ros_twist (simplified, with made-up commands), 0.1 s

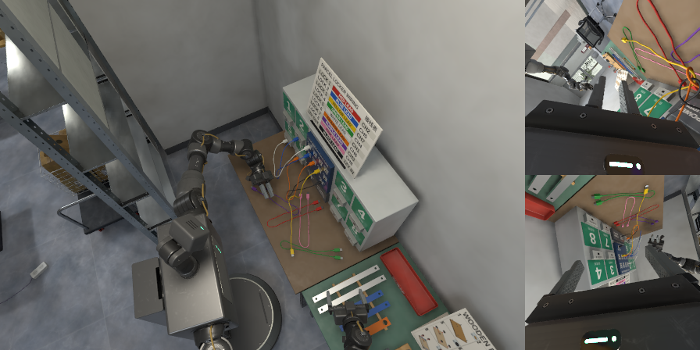R 540 -171 320, 18 80 -57, -98 22 0, 110. L 387 391 167, 11 -94 -31, 83 26 -49, 25. Base. Camera 308 -339 1643, 5 50 -86, 96 -26 -10

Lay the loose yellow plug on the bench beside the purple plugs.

right_twist: {linear: {x: 0.000, y: 0.000, z: 0.000}, angular: {x: 0.00, y: 0.00, z: 0.00}}
right_gripper: {position: 0.110}
left_twist: {linear: {x: 0.020, y: -0.178, z: -0.082}, angular: {x: 0.39, y: -0.39, z: -0.40}}
left_gripper: {position: 0.025}
cmd_vel: {linear: {x: 0.000, y: 0.000}, angular: {z: 0.00}}
